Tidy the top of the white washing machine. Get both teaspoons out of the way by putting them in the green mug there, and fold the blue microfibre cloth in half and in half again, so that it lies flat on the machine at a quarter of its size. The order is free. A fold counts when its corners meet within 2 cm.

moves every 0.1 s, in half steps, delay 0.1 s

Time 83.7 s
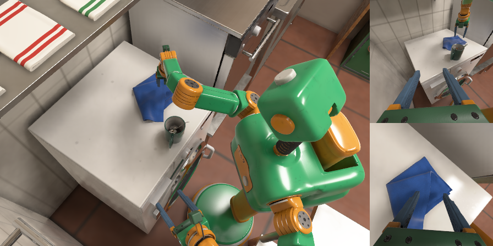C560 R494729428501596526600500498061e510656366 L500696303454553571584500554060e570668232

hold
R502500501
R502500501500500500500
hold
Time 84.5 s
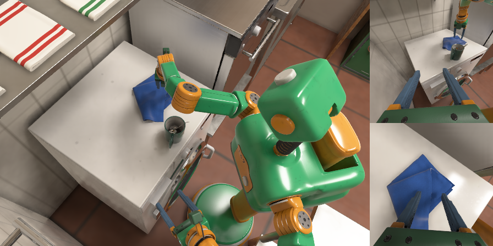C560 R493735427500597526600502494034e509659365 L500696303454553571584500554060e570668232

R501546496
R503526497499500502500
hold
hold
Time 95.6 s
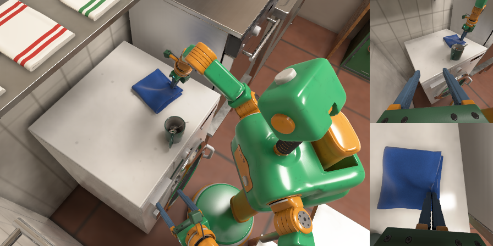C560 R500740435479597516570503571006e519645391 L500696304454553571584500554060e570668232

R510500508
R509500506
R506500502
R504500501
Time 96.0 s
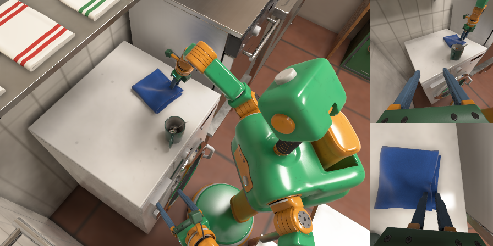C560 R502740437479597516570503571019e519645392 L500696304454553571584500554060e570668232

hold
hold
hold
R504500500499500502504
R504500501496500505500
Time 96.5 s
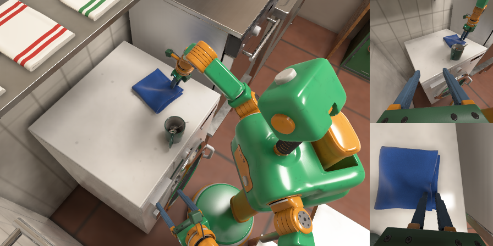C560 R502740437479597516570503571019e519645392 L500696304454553571584500554060e570668232

R504500501493500506500
R503504499493498508500
R503504499493500508500
R502504501
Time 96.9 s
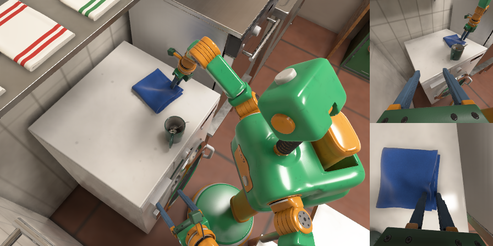C560 R502741437474596511569510571023e522645396 L500696304454553571584500554060e570668232

R502502501497500501500
R501500498499500502493
R500500496
R498500495500500500488
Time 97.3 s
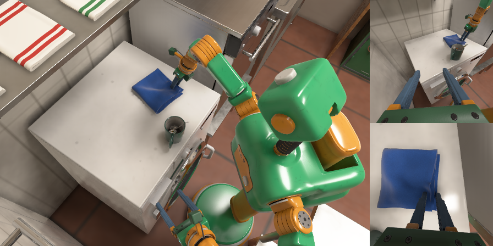C560 R502741437473596510569513571017e523645398 L500696304454553571584500554060e570668232

R498498495
R498498495500500500495
R496500494500500500495
R496500494
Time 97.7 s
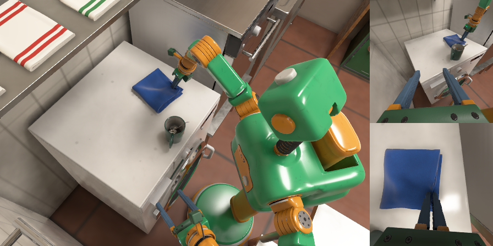C560 R501741436473596510569512571004e522645397 L500696304454553571584500554060e570668232

R498498495
R500498496
R500500496500500500490
R501500498
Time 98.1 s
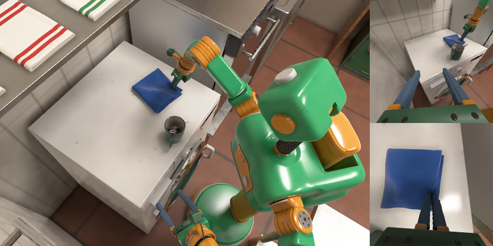C560 R500741435473596510569512571004e522645396 L500696304454553571584500554060e570668232

R503494499503500497500
R505488498506500496500
R506486496507500494500
R507488494507500494500
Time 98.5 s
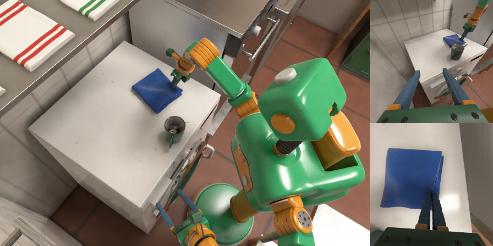C560 R500739435476596512570509571004e521644394 L500696304454553571584500554060e570668232

R509494495506500496500
R509498495503500497500
hold
hold
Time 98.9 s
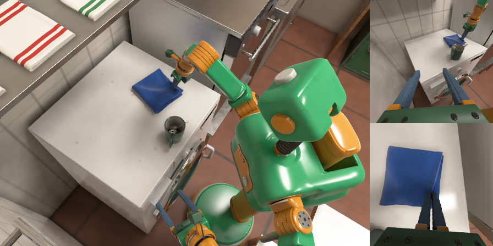C560 R501738434479596516570504571004e520643390 L500696304454553571584500554060e570668232

hold
hold
R503504497
R502508494501500498500
R501508496
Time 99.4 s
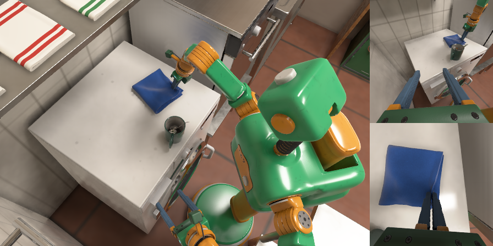C560 R502739434479596516570504571004e520643390 L500696304454553571584500554060e570668232

R503506499503500497510
R507504505
R512502509503500497514
R513500510
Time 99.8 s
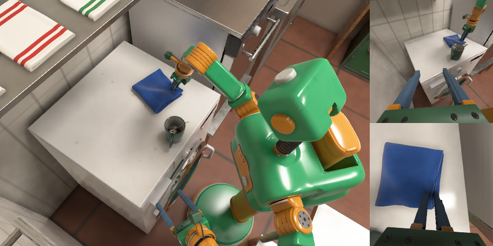C560 R502740434481597517570501571024e519644390 L500696304454553571584500554060e570668232

R513498510
R509488506
R505480504
R510486508
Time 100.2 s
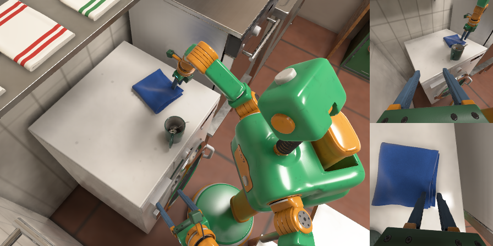C560 R504739436481597518570500572027e520644390 L500696304454553571584500554060e570668232

R516498513
R518510514
R515516510
R509510506
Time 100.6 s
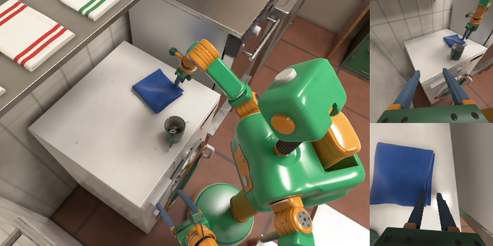C560 R507739438482597518570500571027e521643392 L500696304454553571584500554060e570668232

R504500501
R500482500
R497468501502500501503
R487462506
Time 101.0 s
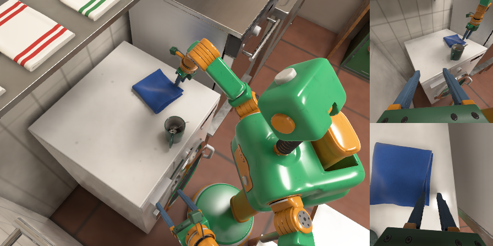C560 R507736439481597518570500572030e521643392 L500696304454553571584500554060e570668232

R476464512
R467470519
R459476522
R455480525
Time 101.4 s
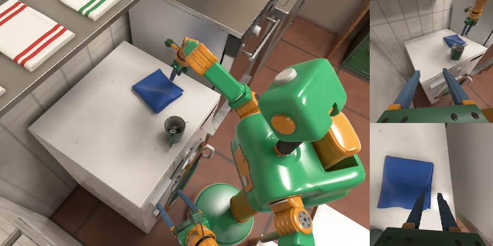C560 R501730442482597518570500572030e519644389 L500696304454553571584500554060e570668232

R459484527
R475490518
hold
hold
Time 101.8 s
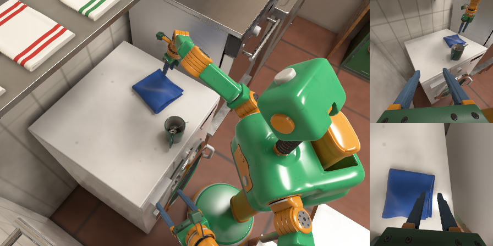C560 R494728447482597518570500572030e516648390 L500696304454553571584500554060e570668232

hold
hold
R490502455495500496490
R479502412491500490479
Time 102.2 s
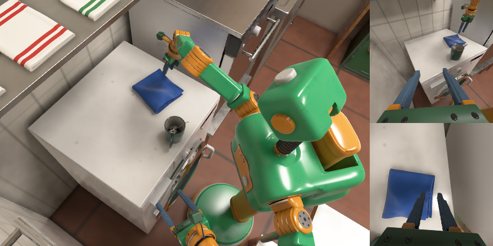C560 R493728444482597517570500572024e516648388 L500696304454553571584500554060e570668232

R476502393491500490500
R475504391489500489491
R475506395488500491500
R476510404490500492500
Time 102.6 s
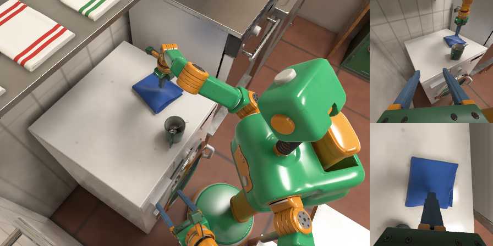C560 R487728424489599512570499571000e513648376 L500696303454553571584500554060e570668232

R478516416493500495500
R480524432494500498500
R484530453
R490534470
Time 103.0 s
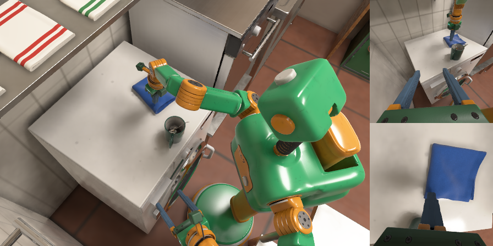C560 R481733407492599508570499571000e512652363 L500696303454553571584500554060e570668232

R500530489
R507522503
R510516508
R510514508
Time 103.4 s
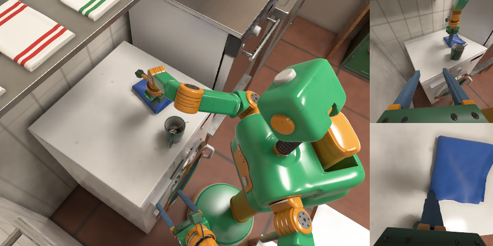C560 R482738406492599508570500571000e511654363 L500696303454553571584500554060e570668232

R506514507
R505514504
hold
hold
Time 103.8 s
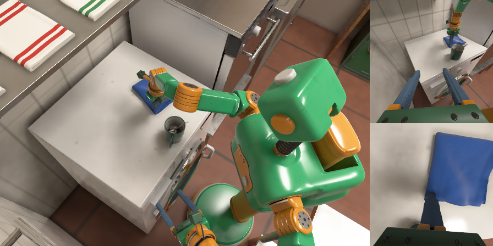C560 R483741407492599507570500571000e510656364 L500696303454553571584500554060e570668232

hold
R504478501
R508456507502500501510
R515452521506500507509e517464500
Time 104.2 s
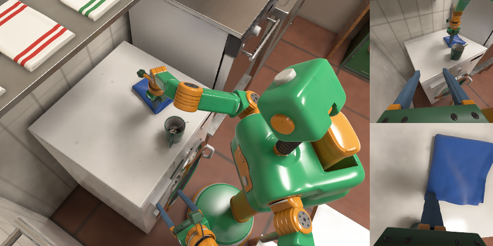C560 R483738407492599508570500571000e511655364 L500696304454553571584500554060e570668232

R526458538511500511509
R536468555513500512500
R546478568513500512506
R550492574508500507500
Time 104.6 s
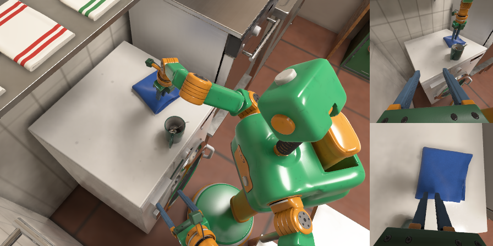C560 R490729418483597516570501572020e516645368 L500696303454553571584500554060e570668232

R551502572505500504500
R550514569
R543520558
R527514535
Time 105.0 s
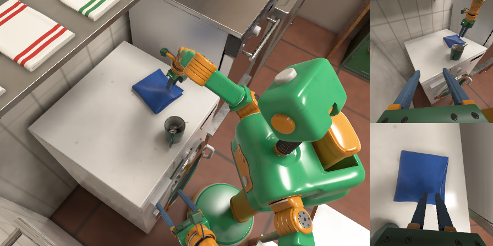C560 R499731431481597517570501572020e518642379 L500696304454553571584500554060e570668232

R513504512503500499503
hold
R503500499
hold
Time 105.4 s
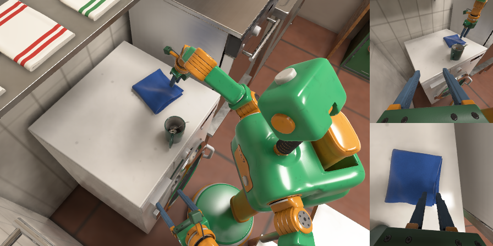C560 R501733434481597518570500572023e518643383 L500696304454553571584500554060e570668232

hold
hold
hold
R506512496499500502500
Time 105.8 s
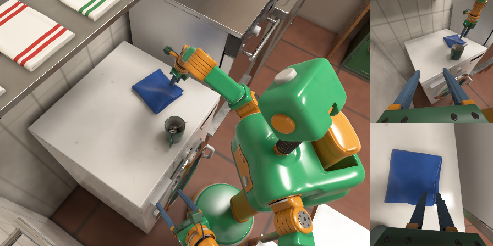C560 R501733434482597518570500572023e518643383 L500696304454553571584500554060e570668232

R509524495
R509528495497500501500
R508524497
R505522498
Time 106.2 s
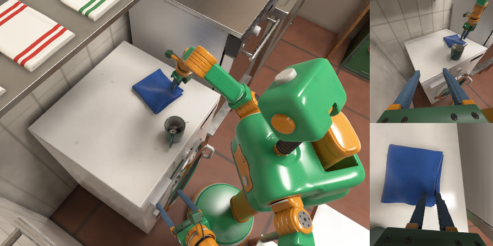C560 R502738433481597517570502572023e518643386 L500696304454553571584500554060e570668232

R503518497
R503508499
R503502499500500500490
R500500496499500502490
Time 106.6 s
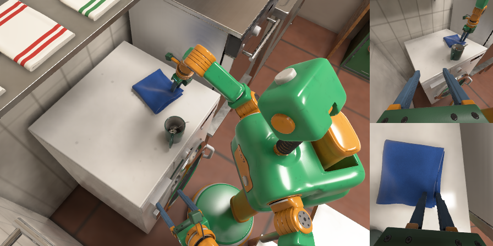C560 R503741433481597517570501572017e518645388 L500696304454553571584500554060e570668232

R498500495499500502491
R498500495500500500500
R496500494500500500497
R496500494
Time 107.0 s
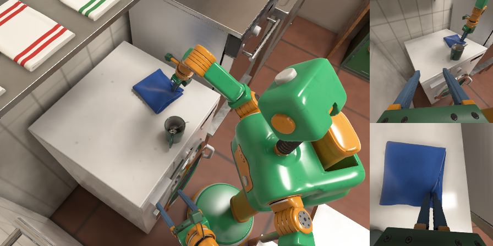C560 R502741432480597517570502572002e518645388 L500696304454553571584500554060e570668232

R498498495
R500498496
R501500498
R503500499500500500509
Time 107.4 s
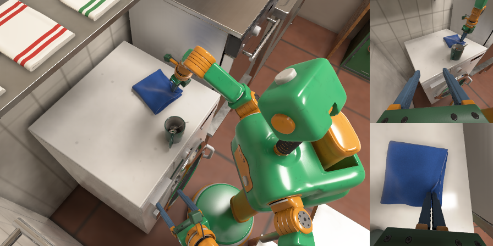C560 R501740431480597517570502572002e518644387 L500696304454553571584500554060e570668232

R503500499500500500490
hold
R501500498
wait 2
R502492501
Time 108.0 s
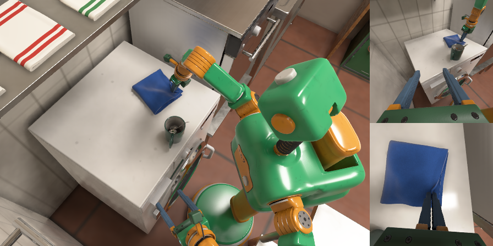C560 R501740431480597517570502572002e518645387 L500696304454553571584500554060e570668232

R503484503
R505484509
R506490513
R507498516
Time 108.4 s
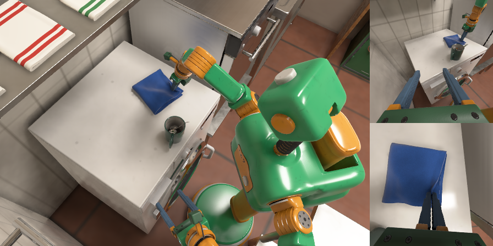C560 R501738432480597516570502572002e518644386 L500696304454553571584500554060e570668232

R509504516
R506506511
R503504503
hold
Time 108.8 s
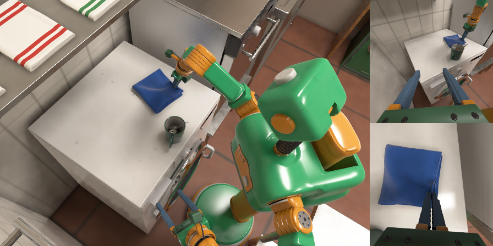C560 R502738435480597516570502572002e518645388 L500696304454553571584500554060e570668232

R503500499
hold
hold
R502504501503500499500
R502508501
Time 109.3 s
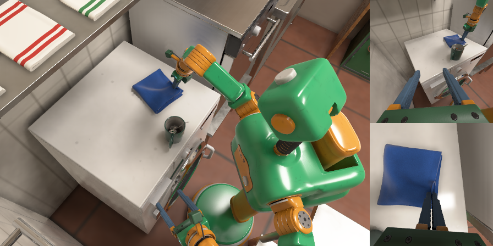C560 R502739435480597517570502572002e518645389 L500696304454553571584500554060e570668232

R503508499
R503504499501500498510
R507502503
R510500508500500500521
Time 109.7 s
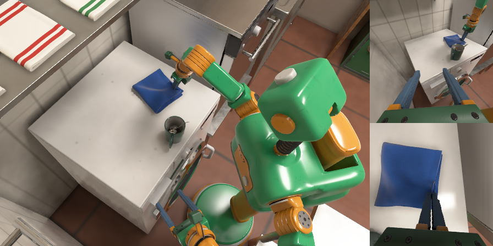C560 R502740435482597518570500572012e517646389 L500696304454553571584500554060e570668232

R511500511
R512498509
R509488506
R506480502
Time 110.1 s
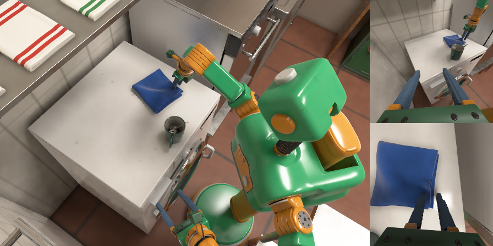C560 R504740437481597518570500572026e518646391 L500696304454553571584500554060e570668232

R511486504
R518498509
R518512509
R515518506
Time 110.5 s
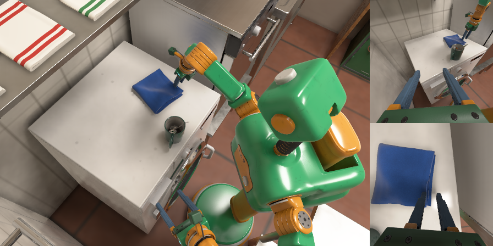C560 R506738438481597518570500572026e519644391 L500696303454553571584500554060e570668232

R510512502
R504498500502500501504
R500476500
R496456500500500500513
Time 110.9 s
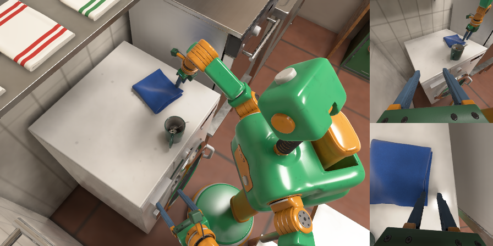C560 R508740439481597518570500572030e520645393 L500696304454553571584500554060e570668232

R489444500
R481438503500500500507
R473436509
R470442511
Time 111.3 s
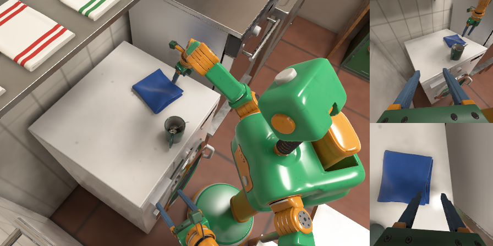C560 R505729440481597518570500572050e520642387 L500696304454553571584500554060e570668232

R482464508
R494486504
hold
hold
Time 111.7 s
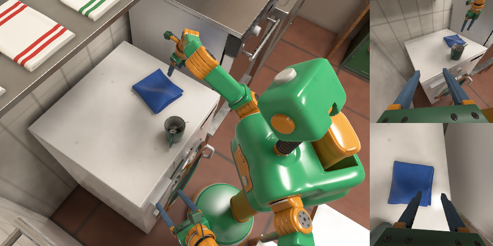C560 R501721441482597518570500572050e519642384 L500696304454553571584500554060e570668232

R477514519497500497479
R449528540492500493460
R439536549491500490465
R442538548492500493478
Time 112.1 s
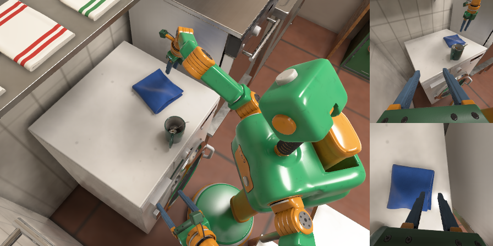C560 R496724445485598515570500572022e516648389 L501696303454553571584500554060e570668232

R451540541493500495500
R461540534496500499500
R473540524499500502500
R483538515501500503500
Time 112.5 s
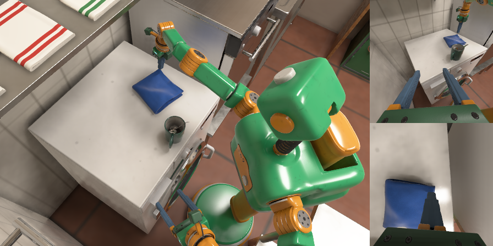C560 R485732455491599509570499572000e517666405 L500696304454553571584500554060e570668232

R491534507
R497526503
R500520500
R501514498
